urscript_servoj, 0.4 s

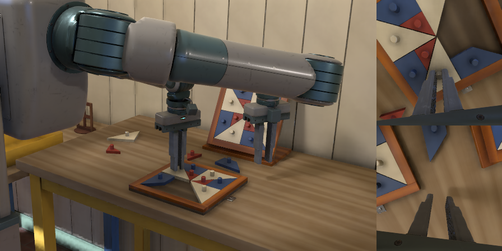R joints 77 43 -89 93 80 -82 -15, 639 -273 891, 0 0 -100, 91 -42 0, 26. L joints 70 8 -92 101 -110 89 -13, 492 -72 858, 0 0 -100, -96 28 0, 11. Torso joints 764. Base. Camera -541 -922 1423, 75 59 -31, 63 -78 3
servoj([1.3422, 0.7499, -1.5586, 1.6187, 1.3923, -1.4355, -0.2580]) # right
rq_move(204) # right
servoj([1.2287, 0.1405, -1.6032, 1.7545, -1.9240, 1.5540, -0.2307]) # left
rq_move(232) # left
set_torso([0.764])
set_base([0.000, 0.000, 0.0000])

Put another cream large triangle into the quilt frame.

servoj([1.2249, 0.1403, -1.6065, 1.7463, -1.9293, 1.5477, -0.2368]) # left
rq_move(255) # left
set_base([0.000, 0.000, -0.0001])
